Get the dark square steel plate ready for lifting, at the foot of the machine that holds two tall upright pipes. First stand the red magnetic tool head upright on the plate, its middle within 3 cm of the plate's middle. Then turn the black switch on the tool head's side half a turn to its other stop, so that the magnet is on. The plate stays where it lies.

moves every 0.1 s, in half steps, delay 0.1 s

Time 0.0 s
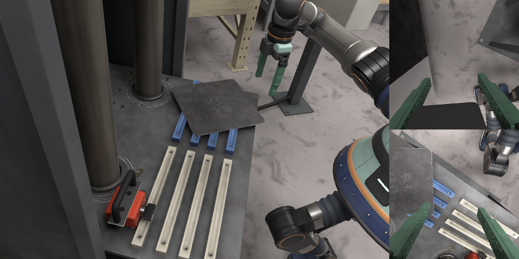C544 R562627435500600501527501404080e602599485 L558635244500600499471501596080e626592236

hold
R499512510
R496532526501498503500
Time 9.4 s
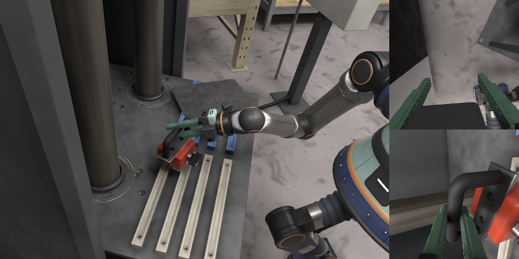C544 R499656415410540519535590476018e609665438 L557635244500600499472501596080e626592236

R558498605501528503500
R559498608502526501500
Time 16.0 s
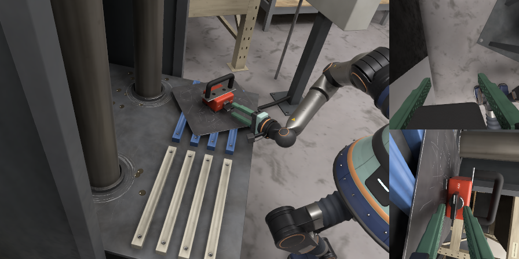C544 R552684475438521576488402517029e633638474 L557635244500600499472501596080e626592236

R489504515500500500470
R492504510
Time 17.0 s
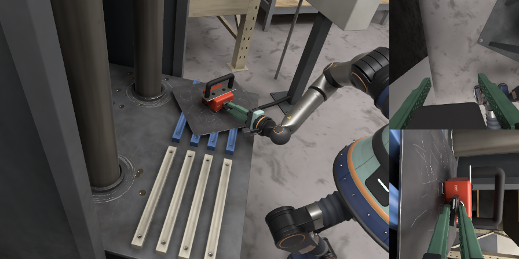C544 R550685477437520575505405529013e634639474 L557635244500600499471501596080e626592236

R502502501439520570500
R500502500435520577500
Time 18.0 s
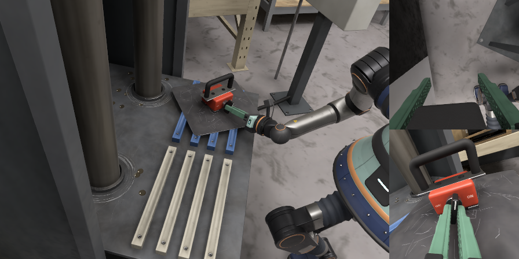C544 R549685477436520574569558544010e653653451 L557635244500600499471501596080e626592236

R505498504435528576500
R507498504445524564500
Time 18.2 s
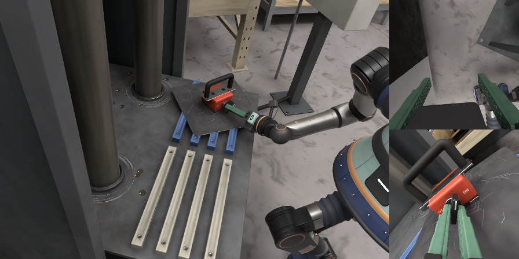C544 R549685476436520574555579527011e654654449 L557635244500600499471501596080e626592236

R507500504455520555500
R507500504463518543500
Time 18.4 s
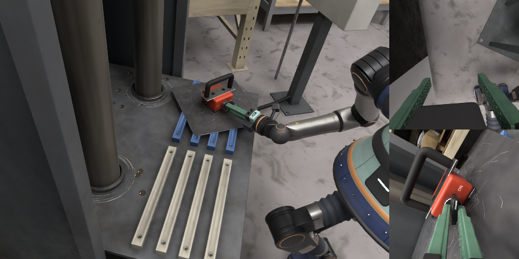C544 R548685476436520574536593506012e655655444 L557635244500600499472501596080e626592236

R507500504471514530500
R505500504479510520500
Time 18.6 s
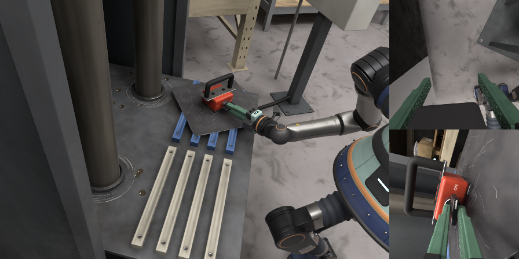C544 R548685476437519575517598489012e656657440 L557635244500600499472501596080e626592236

R505500504484510516500
hold
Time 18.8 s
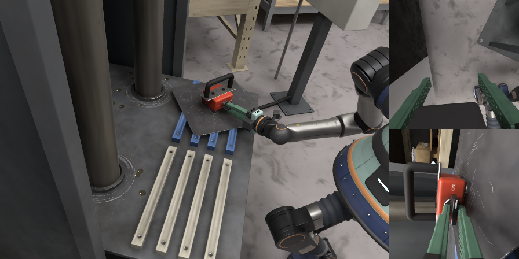C544 R549685476437519575510598483013e656657439 L557635244500600499472501596080e626592236

R505500504
hold
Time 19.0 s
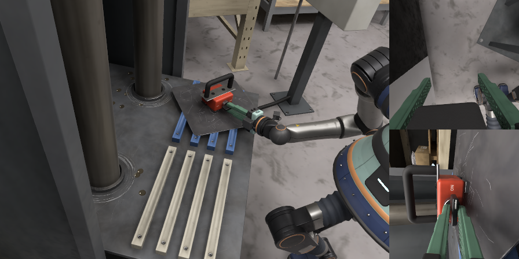C544 R549685476437519576507598481013e656658438 L557635244500600499472501596080e626592236

hold
R505500504496502501515
R505500504496502501514
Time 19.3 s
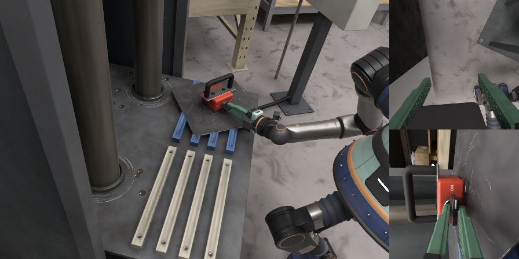C544 R549685477438519576507598481014e656658438 L557635244500600499471501596080e626592236

hold
R500500500
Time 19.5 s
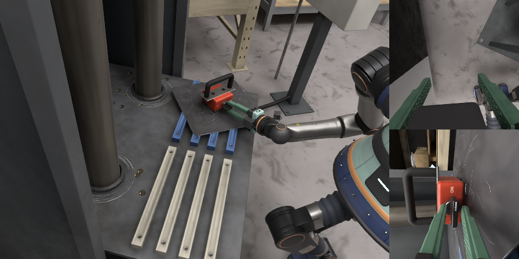C544 R549685477438520576507598480027e656657438 L557635244500600499471501596080e626592236

R505498491
R516494478
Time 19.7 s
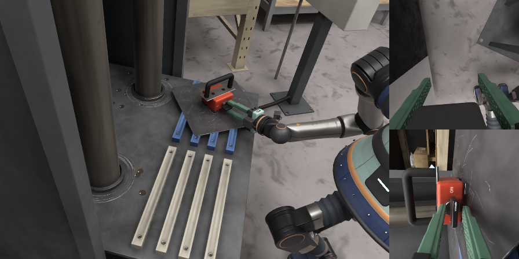C544 R549684477438520576507598480027e656657438 L557635244500600499471501596080e626592236

R530484461500502500517e526490485
R540472450
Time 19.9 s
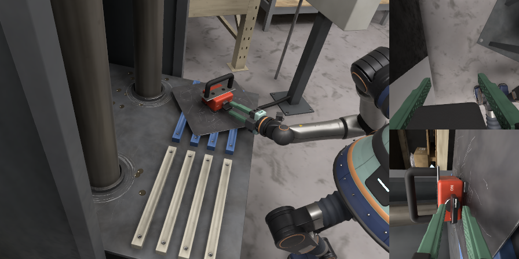C544 R552684474438520576507598479027e658657437 L557635244500600499471501596080e626592236

R540456448500500500540
R536442453500500500539
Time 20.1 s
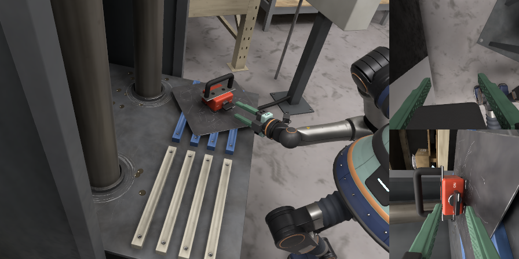C544 R557678467438521576507598479048e664654434 L557635244500600499471501596080e626592236

R529440463500500500532
R521450473
